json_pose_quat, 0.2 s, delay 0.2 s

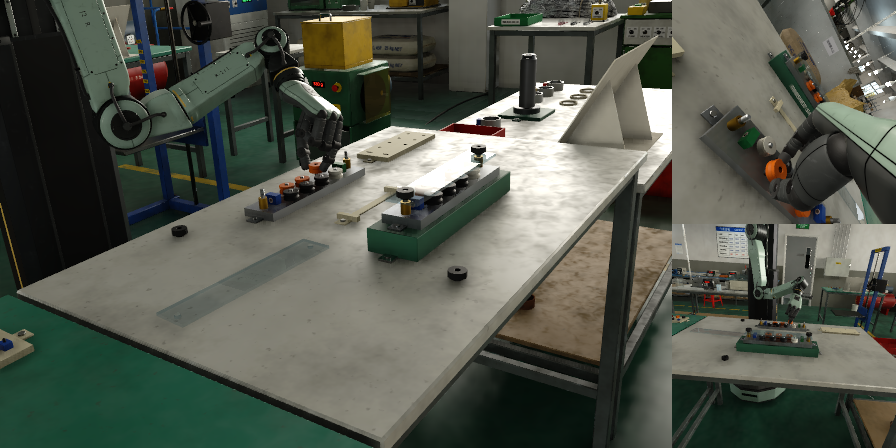R 364 309 51, 8 -32 -94, 99 10 5, 12, tips 17 34 148, 21 75 150, 8 54 76, -13 51 68. Base. Camera 1269 -639 435, -63 69 -37, 76 65 -6
{"arm": {"position": [0.364, 0.309, 0.051], "rotation": [0.140, 0.663, 0.729, -0.091], "gripper": 0.012, "thumb": [0.017, 0.034, 0.148], "index": [0.021, 0.075, 0.150], "middle": [0.008, 0.054, 0.076], "ring": [-0.013, 0.051, 0.068]}, "base": [0.000, 0.000, 0.000]}

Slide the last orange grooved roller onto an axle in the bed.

{"arm": {"position": [0.364, 0.310, 0.046], "gripper": 0.000, "thumb": [0.020, 0.055, 0.142], "index": [0.024, 0.056, 0.143], "middle": [0.008, 0.055, 0.076]}}
